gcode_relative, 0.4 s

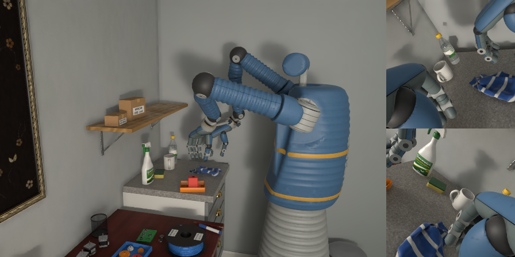R 535 -352 1010, 1 0 -100, 99 13 1, 48, tips 27 38 198, 37 112 200, 7 112 199, -22 113 194. L 570 -79 1067, 0 0 -100, -77 64 0, 41, tips 27 -41 198, 37 -108 199, 7 -108 199, -22 -109 194. Camera 128 1709 1637, 26 -94 -21, -96 -27 0

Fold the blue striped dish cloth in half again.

T1 G91 G1 X-14.3 Y-4.4 Z-26.0 A0.4 B0.1 C2.2 S48.0
T2 G91 G1 X0.0 Y0.0 Z0.0 A0.0 B0.0 C0.0 S40.5
